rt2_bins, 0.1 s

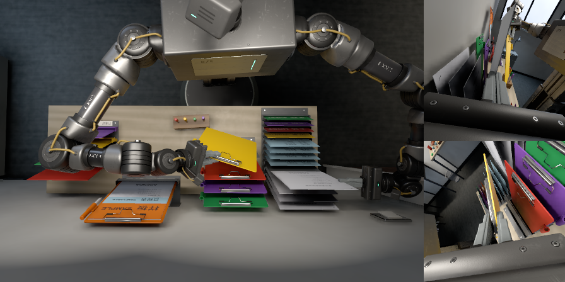R 411 -55 1198, -2 72 -69, 87 -32 -37, 12. L 526 379 1152, -7 -99 -7, -99 7 11, 0. Base. Camera 390 -56 2106, -4 -1 -100, 6 100 -1

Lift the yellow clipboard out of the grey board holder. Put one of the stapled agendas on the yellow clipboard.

0 130 120 131 138 144 116 255 128 128 140 129 134 128 255 128 128 128
